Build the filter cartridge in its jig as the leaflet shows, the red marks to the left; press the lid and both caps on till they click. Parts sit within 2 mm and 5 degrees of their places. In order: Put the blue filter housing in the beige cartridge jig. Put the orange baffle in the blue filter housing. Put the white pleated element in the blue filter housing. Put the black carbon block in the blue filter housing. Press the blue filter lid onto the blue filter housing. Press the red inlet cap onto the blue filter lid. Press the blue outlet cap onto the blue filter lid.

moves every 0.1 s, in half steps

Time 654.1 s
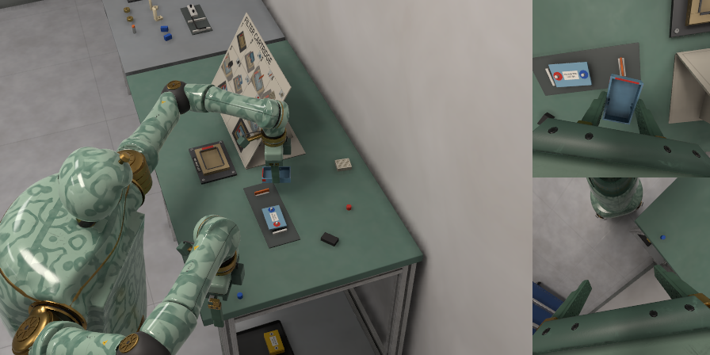C544 R464816478500600499520501598110e437761410 L487846608501600500508500600049e422798637

L397494540501552502500
L398498549499552503500
L403500553499552504500e392518504
L407504558501552502500e398530494
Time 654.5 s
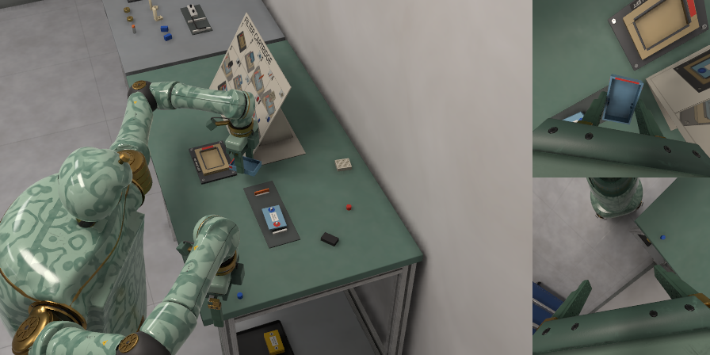C544 R464816478500600499520501598110e437761410 L465846618501600500546500589049e398801640

L411508563501552502500e402532487
L418510567501552502500e414538481
L430512566501552502500
L445516557501552502500
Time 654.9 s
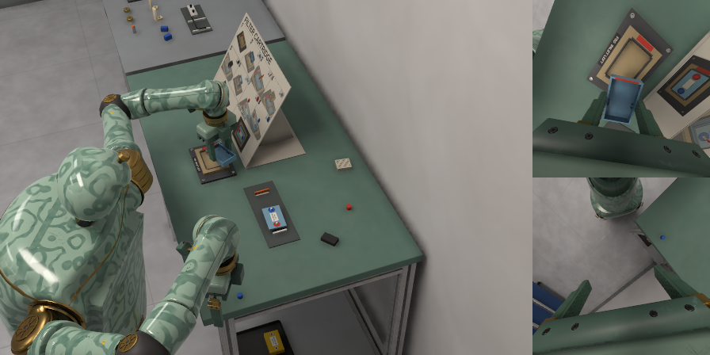C544 R464816478500600499520501598110e437761410 L448848631501600499577500564049e378809636

L458518547503550501500
L471516536503540501500e483536484
L484514522501530502500
L493510511500520500500
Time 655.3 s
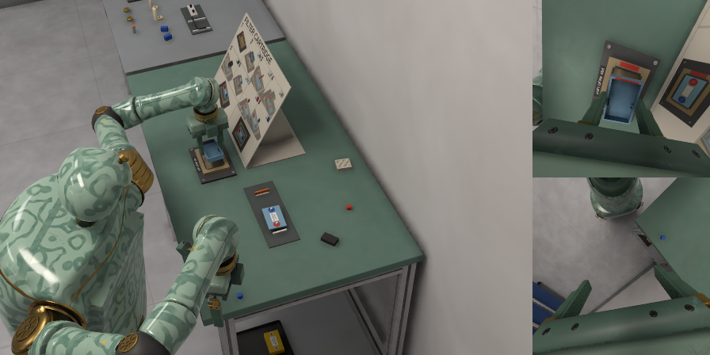C544 R464816478500600499520501598110e437761410 L442852639500600500593500538049e373816633

L497506503500512500500
L498502501
hold
hold
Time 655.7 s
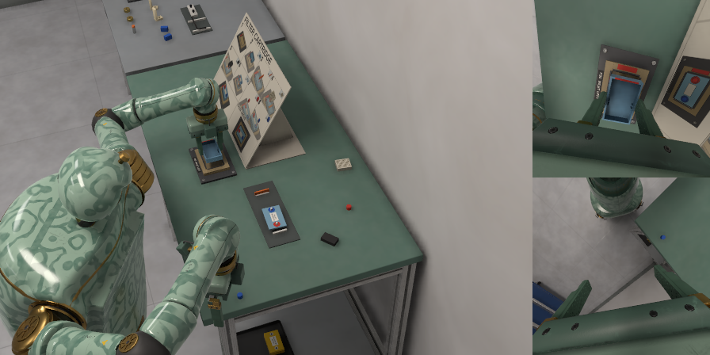C544 R464816478500600499520501598110e437761410 L441853640500600500595500533049e373817633

hold
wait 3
L498506501
L498514501502500499500
L497518499
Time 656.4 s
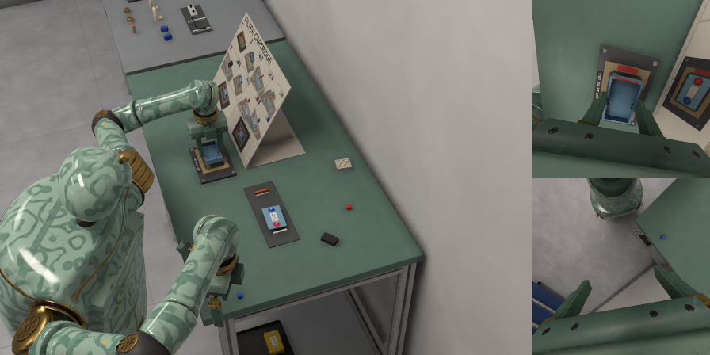C544 R464816478500600499520501598110e437761410 L441855640500600500595500533049e373819632

L499518498
L500514500
L498510501
L498508501
